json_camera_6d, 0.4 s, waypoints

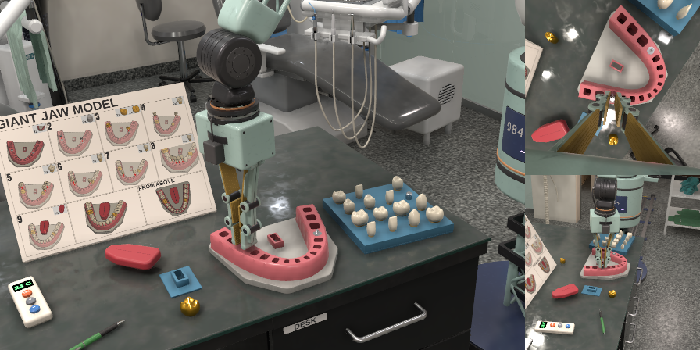R -35 110 1158, 6 89 44, 69 28 -66, 12. Base. Camera 689, -6 -89 -45
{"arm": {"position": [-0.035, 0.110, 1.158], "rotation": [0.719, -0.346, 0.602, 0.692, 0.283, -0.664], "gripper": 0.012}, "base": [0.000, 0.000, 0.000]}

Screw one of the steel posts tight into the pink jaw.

{"arm": {"position": [-0.035, 0.110, 1.158], "rotation": [0.713, -0.349, 0.608, 0.698, 0.280, -0.659], "gripper": 0.027}, "base": [0.000, 0.000, 0.000]}
